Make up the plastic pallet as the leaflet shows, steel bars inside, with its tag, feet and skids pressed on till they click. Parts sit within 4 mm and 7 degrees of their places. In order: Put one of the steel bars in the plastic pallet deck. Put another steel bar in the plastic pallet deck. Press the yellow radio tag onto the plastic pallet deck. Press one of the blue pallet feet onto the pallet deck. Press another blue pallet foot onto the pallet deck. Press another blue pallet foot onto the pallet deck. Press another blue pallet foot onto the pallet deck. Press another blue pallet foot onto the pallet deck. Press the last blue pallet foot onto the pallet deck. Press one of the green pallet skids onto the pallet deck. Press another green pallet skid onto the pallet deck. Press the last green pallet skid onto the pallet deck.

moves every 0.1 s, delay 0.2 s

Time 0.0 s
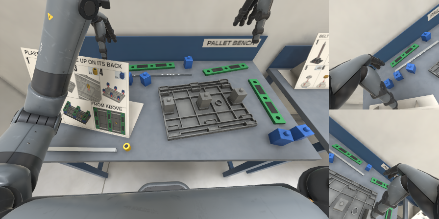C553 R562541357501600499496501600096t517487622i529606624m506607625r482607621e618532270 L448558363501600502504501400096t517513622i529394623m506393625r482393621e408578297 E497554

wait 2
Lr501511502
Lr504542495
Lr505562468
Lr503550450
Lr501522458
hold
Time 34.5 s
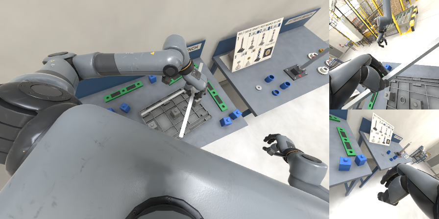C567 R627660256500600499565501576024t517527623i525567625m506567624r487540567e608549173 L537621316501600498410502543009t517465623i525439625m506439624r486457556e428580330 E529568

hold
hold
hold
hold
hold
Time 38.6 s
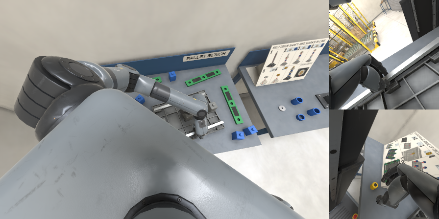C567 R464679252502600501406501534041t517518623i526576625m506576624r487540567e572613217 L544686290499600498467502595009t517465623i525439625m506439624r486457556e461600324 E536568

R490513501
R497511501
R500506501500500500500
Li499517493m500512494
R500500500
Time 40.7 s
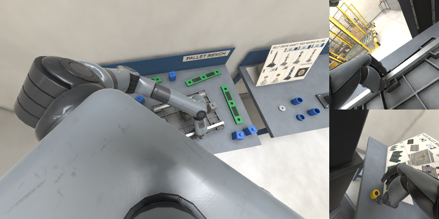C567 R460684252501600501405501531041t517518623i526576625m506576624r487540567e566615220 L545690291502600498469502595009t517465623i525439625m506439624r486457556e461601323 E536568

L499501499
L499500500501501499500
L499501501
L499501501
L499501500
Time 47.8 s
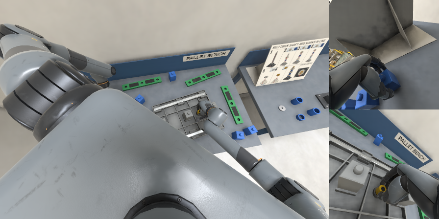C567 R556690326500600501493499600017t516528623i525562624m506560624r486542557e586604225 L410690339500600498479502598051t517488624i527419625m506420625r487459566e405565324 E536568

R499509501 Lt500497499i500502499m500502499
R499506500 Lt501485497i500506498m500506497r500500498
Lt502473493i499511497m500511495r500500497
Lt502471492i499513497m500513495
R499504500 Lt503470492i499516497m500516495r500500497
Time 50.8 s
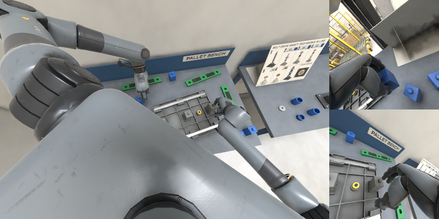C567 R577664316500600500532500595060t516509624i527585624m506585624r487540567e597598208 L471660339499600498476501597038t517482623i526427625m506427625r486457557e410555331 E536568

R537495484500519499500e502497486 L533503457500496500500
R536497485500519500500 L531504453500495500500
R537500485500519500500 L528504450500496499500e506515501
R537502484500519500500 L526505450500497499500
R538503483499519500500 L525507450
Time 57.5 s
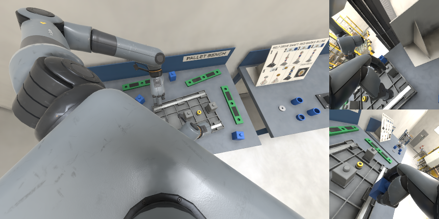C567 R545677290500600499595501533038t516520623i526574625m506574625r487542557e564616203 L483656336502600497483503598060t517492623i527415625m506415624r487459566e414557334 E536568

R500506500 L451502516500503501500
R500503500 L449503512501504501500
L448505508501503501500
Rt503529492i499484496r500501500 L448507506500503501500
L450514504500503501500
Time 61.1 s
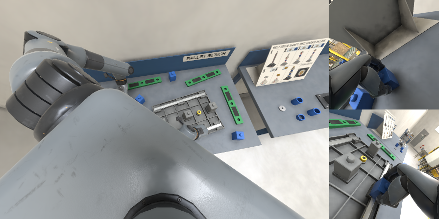C567 R544684289500600499595501532038t516520624i526574625m506574625r486543557e563616204 L431691346499600498493502600038t517480623i526426625m506426625r487459559e411569327 E536568

R500499500t501515497i499492499m500492498 L500493500r500499499
R500500500t500501500i500499500m500499500 L500485500
Rt500499500i500501500m500501500 L502477499
Rt500499500i500502500m500502500 L506471499500499500500
Rt500499500i500502500m500502500 L515467500500498500500
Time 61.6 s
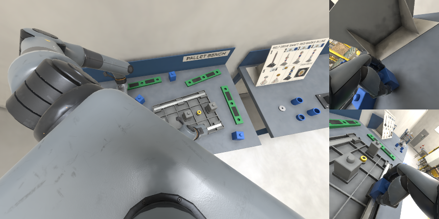C567 R544684290500600499595501532041t516518624i526575625m506575625r486543557e563616204 L431687346499600498493501600038t517480624i526426625m506426625r486458556e409565327 E536568

R501498500t500498500i500502500m500502500 L525467500500498500500
R501491500t500492500i501508500m500507500r500499504 L536471500500497500500
R501484499i501507500r500499505e505499498 L544475500500496500500e506491508
R501476499t501496500i500504500r500499505e506499497 L550481501499496500500
R503472499500501500500r500499505e505498496 L552485502499496500500
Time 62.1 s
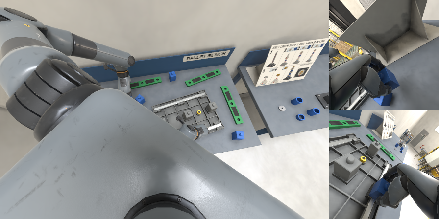C567 R544682290499600499595501532052t516512624i527581625m506581625r487542559e564616204 L445670346499600499489501599038t517480624i526426625m506426625r486458556e408554329 E536568

R514475499500502500500t500498500i500502500m500502500r500499504e508497494 L553489502500496500500
R527481498500503500500t500498500r500499503e513496493 L553492501500496500500
R540487498500506500500r500499502e516494492 L554495500500495499500
R550491499500508500500e516493492 L554496501500495499500
R553495498500510500500r500500501e515493493 L554498502500495500500
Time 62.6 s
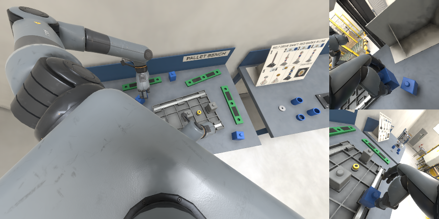C567 R553669289499600499596501529060t517509624i527585625m506585625r487540566e570614200 L473663346498600499481501598038t517480624i526426625m506426625r486458556e416560334 E536568

R553499497500511499500e514493494 L553501502500495500500
R552500497500511499500e513493496 L553503501500496499500
R552501497500511500500e512494497 L552505501500496499500
R552502497500511500500e511495499 L551509501500496499500
R552504497500510499500e511495502 L549514501501497500500
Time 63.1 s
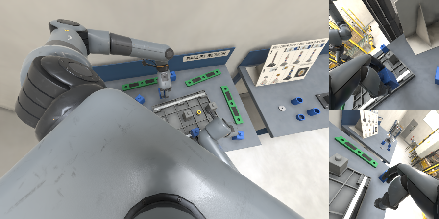C567 R581668287499600499600501510060t517508624i527585625m506585625r487540567e577610197 L502664347499600498473502596038t517480624i526426625m506426625r486458556e433572339 E536568

R547506499500508499500e511495503 L542518501501498500500
R541508499500506500500e509495504 L533521500501498499500
R530511498500504500500e506497503 L520524500501498499500
R520514498500503499500e503499503 L510523500
R509514498 L503517500
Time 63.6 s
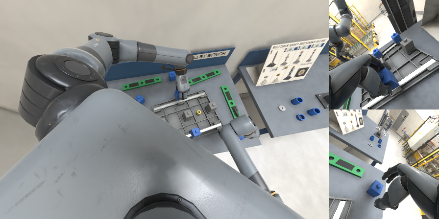C567 R606671286499600499600501494060t517508624i527585625m506585625r487540567e581608198 L524673347499600498468501595038t517480624i526426625m506426625r486458556e451582339 E536568

R503511500 L500510500
R500506500 L499506500
L500503500
L500501500
hold
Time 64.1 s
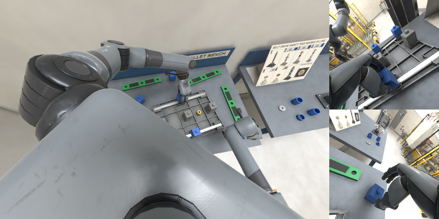C567 R610677286499600499600500492060t517508624i527585625m506585625r487540567e582608199 L526681347499600499467501595038t517480624i526426625m506426625r486458556e455585337 E536568

hold
hold
R500509499 L500502500
R500518498 L500505500499500501500
R500523498501501500500 L500506499
R500524499t500502500i500498500m500497500 L500505499
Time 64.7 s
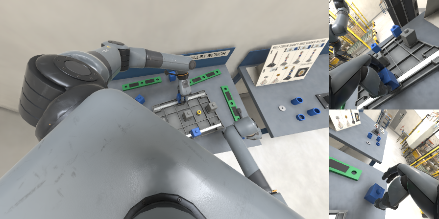C567 R610680285499600499600500493060t517508624i527585625m506585625r487540567e581609200 L526681347499600498467501594038t517480624i526426625m506426625r486458556e456586337 E536568

R500521500t500508500i499492500m500491500 L499505500
R500513500t500511500i499489500m500488500 L499505501
R499506500t500511500i499488500m500487500 L500506501
Rt500510500i499488500m500495500 L500506501
Rt500503499i500498499m500497498 L499506501
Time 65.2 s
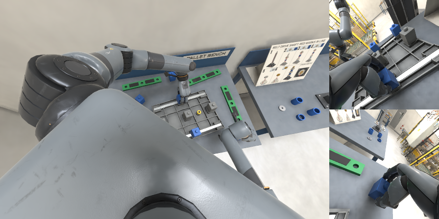C567 R610690285499600500600501492043t517517624i526576625m506575625r487540567e579610202 L526684347499600498467502595038t516480624i526426625m506426625r486458556e458587336 E536568

Rt501515497i500494498m500492497r500500498 L499507501
Rt503526493i499489497m500487495r500500497
Rt503529492i499486497m500486495r500500497
Rt503530492i499484497m500483495r500500497 L500504501
Rr500500497 L499501501
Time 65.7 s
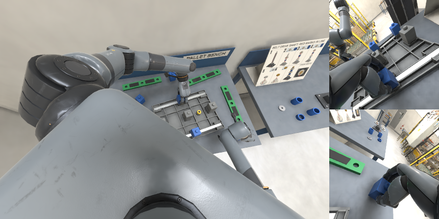C567 R610690285499600500600500492038t517519623i526574625m506573624r487540564e579610203 L526685348499600498467502595038t517480623i526426625m506426624r486458556e459588336 E536568

Rr500500497 L499499501
Rr500500497 L499497501
hold
Rm500484495r500501497
hold
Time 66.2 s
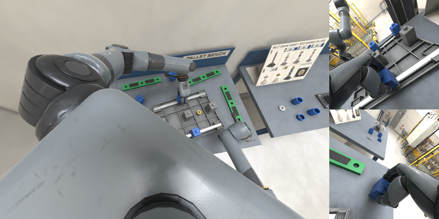C567 R610690285499600500600501492038t516518624i526573625m506573625r487540560e579610202 L525685347499600498467502595038t516480624i526426625m506426625r486458556e458587336 E536568

hold
R500493501i499485496r500501499e505497499 L499499501t502478494i499512497m500512496
R501485501500499500500 L499500501t500492499i500504499m500504499
R499476501500497500500 L499500500t500501500i500499500m500499500
R495470503500494500500 L499500500i500499500m500499500
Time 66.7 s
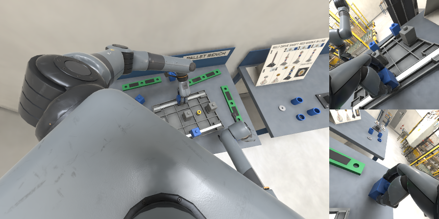C567 R610688285500600500600500492038t516518624i526573625m506573625r487542557e580609201 L525685347499600498467502594038t516480623i526425625m506425625r486458556e458587336 E536568

R486470510500490500500 Lt500502500i500499500m500499500
R477474516499488500500 L500498500t500502500i500498500m500498500
R467482523499485500500e502499508 L499491500t500506500i500495500m500495500r500501502
R461491527500483500500e501501513 L499483500t501508500i501493500m500492500r500501505
R461499527500484500500e497503516 L500474500500499500500t501506500i500495500m500495500r500501505
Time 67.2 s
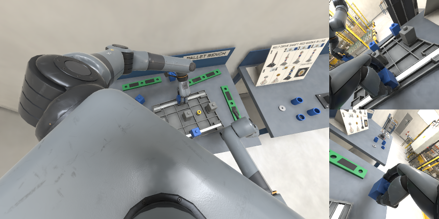C567 R603673291500600499600500508038t516518624i526573625m506573625r487542557e582608200 L525684347499600498467502595045t516483624i526422625m506422625r486458556e457587336 E536568

R465505523500487500500e494505517 L500468501500497500500t500501500i500499500m500500499r500501506
R475511516500492501500 L498467507500491500500t500502500i500498500m500499500r500501505
R486516509500495501500 L496470514499485500500t500502500m500498500r500501504
R494514504 L495477521499482500500e481485505
R499510502 L494484525500481500500r500500501e485487503
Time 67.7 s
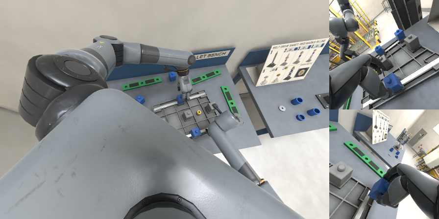C567 R586676302500600499595501531038t516518624i526573625m506573625r487542557e580610208 L525669349499600498458501591057t517490624i527416625m506416625r487460565e447579340 E536568

R501506500 L494489525500481500500
R501503500 L494493523500481500500
R500502499 L494495522500481500500
L494496522500481499500
L494497522500481499500
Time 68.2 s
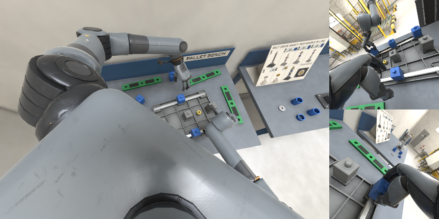C567 R585680303499600499595501533038t516518624i526573625m506573625r487542557e579610209 L522662362499600498429501571060t517491624i527415625m506415625r487460566e439575340 E536568

L494498522500481500500
L494498522501481500500
L494500521501481500500
L495500521500481500500e494495500
L495501522500481500500e496495501
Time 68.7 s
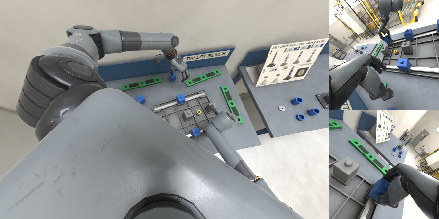C567 R585680303499600499595501533038t516518624i526573625m506573625r487542557e579610208 L518661374501600498409502541060t517491624i527415625m506415625r487460566e434573339 E536568

L495504522501481500500
L494506522501481500500
L493507524500481500500
L494509524500482500500
L495514524501482500500
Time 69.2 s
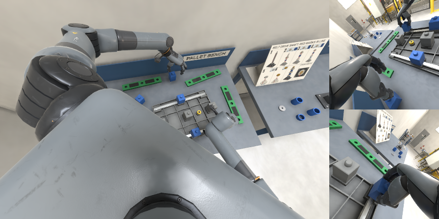C567 R585680303499600499595501533038t516518624i526573625m506573625r487542557e579610208 L515663386501600498400501505060t517491624i527415625m506415625r487460566e433572339 E536568

L496519522501482500500
L496523516501485500500
L497524509501489500500
L498520503501494500500
L499514500
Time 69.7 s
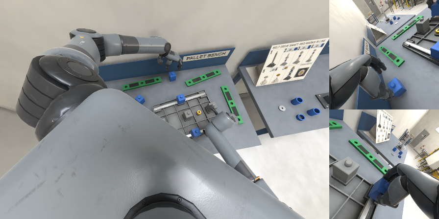C567 R585680303499600499595501533038t516518624i526573625m506573625r487542557e579610208 L513672397502600499403501474060t517491624i527415625m506415625r487460566e438578338 E536568

L500508499
hold
hold
hold
R500502500501500500500 L500509499500499500500e506503500
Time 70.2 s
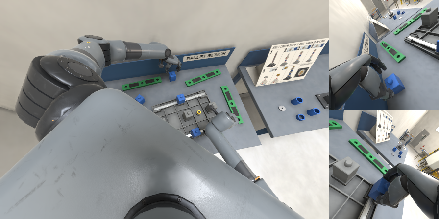C567 R585680303499600499595501533038t516518624i526573625m506573625r487542557e579610208 L513678398502600499404501471060t517491624i527415625m506415625r487460566e439580338 E536568

R500504499 L500519499e512509498
R499505499 L500525500e517515495
R499505500 L499526501t500497500i500502500m500503500e519517494
R500505501 L499521501501500500500t500492500i499508500m500508500e517513494
R500505500 L500513501t500488500i499511500m500512500
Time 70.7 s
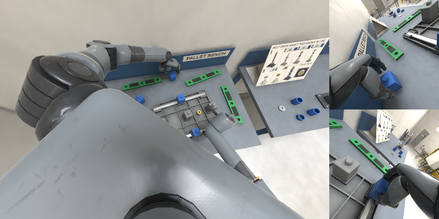C567 R585682303499600500595501533038t516518624i526573625m506573625r487542557e579610208 L512687398502600499405501470059t517491624i527415625m506415625r487460566e446586336 E536568

R500505500 L500506500t500489500i499512500m500512500
R500506500 L500502499500500500500t500490500i499512500m500512500
R500506500 Lt500497499i500502499m500502499
R500507500 L499501500t502484497i500506498m500506497r500500498
R500507500 Lt503472492i499510497m500510495r500500497
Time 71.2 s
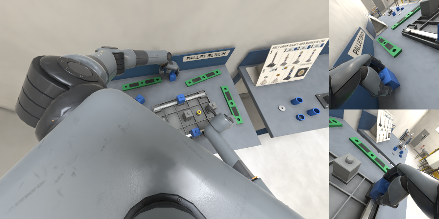C567 R585685304500600500595500533038t516518624i526572625m506572625r487542557e578611210 L513691398502600500405502470040t516484624i526427625m506427626r487460566e450588335 E536568

Lt503470492i499513497m500513495r500500497
R500504500t505531491m500485495r500501500 Lt503470491i499516496m500516495r500500497
R500501500 Li499517496r500500497
R500499500 Lr500500497
R499497500 Lr500500497
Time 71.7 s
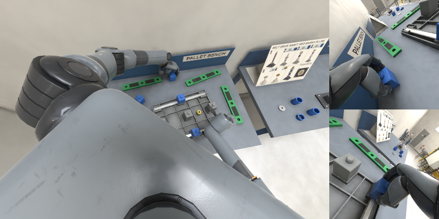C567 R585684303499600500595501532038t516518624i526572625m506572625r486543557e578611210 L512691398502600500405502470038t517481623i526426624m506426624r487460562e450588335 E536568

R499497500
Lr500499498
hold
hold
Lr500499499
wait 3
R500499500t502516497i500492499m500492498 L499493499
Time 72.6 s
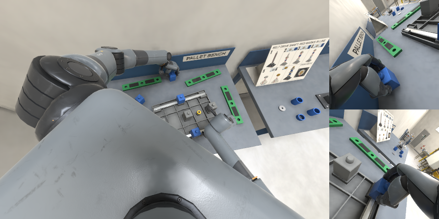C567 R585684303499600499594501533038t517518624i526573625m506573625r486543557e578611209 L512691398502600500405502470038t517481623i526426624m506426624r487458557e449588335 E536568

R500500500t500501500i500499500m500499500 L500485499
Rt500499500i500501500m500501500 L501477499
Rt500499500i500502500m500502500 L505471499
Rt500499500i500502500m500502500 L512470498
R500498499t500498500i500503500m500502500 L520472497
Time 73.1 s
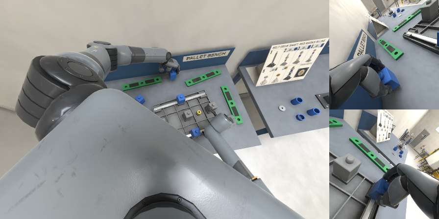C567 R585684303500600500595501533043t516516624i526575625m506575625r486543557e578611209 L513682397502600500405502470038t517481623i526426624m506426624r487458557e442582337 E536568

R500492499t501493500i501508500m500508500r500499504 L532478495500499500500
R501486499t501494500r500499505 L541485494e518496507
R501479500t500497500r500499505e508496497 L549492491e529502505
R501473500m500502499r500499505 L551498489500499500500e533507501
R500468501r500499504 L550501483
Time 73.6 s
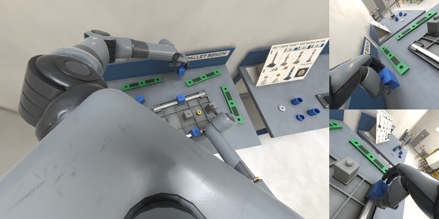C567 R585678303500600500595500533056t517510624i527583625m506583625r487542562e580610208 L532672394502600500405502469038t517481623i526426624m506426624r487458557e448578341 E536568

R499468500r500499503 L546500477
R499471499r500499502 L540500469500499499500
R499475499 L535501463
R499480500 L530503459
R500486500 L526504458501499500500
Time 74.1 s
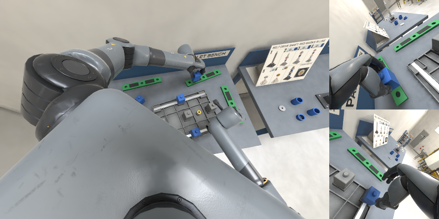C567 R585662303499600500595501533057t517510624i527583625m506583624r487540566e582609206 L555673380502600499405501468038t517481623i526426624m506426624r487458557e460585337 E536568

R501493500 L520506462
L514509468
L508512480
L504515489
L502513495
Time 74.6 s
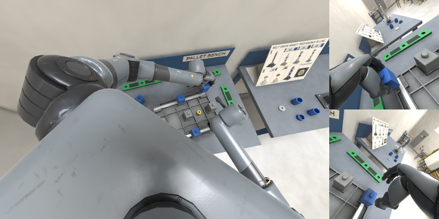C567 R585659303499600500595501533057t517510624i527583625m506583624r487540567e582608206 L565677362502600500406502467038t517481623i526426624m506426624r487458557e463594330 E536568

L501509498
L500505500
L499502500
hold
hold
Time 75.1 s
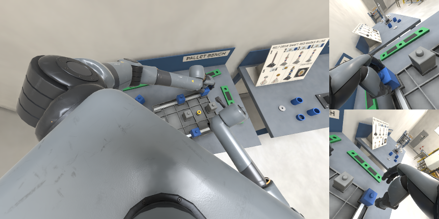C567 R585659303499600500595501533057t517510624i527583625m506583624r487540567e582608206 L565681360502600500406502467038t517481623i526426624m506426624r487458557e465596328 E536568

L499500500
hold
L500500500
L500502501499501500500
L500504501498501500500
L500504501
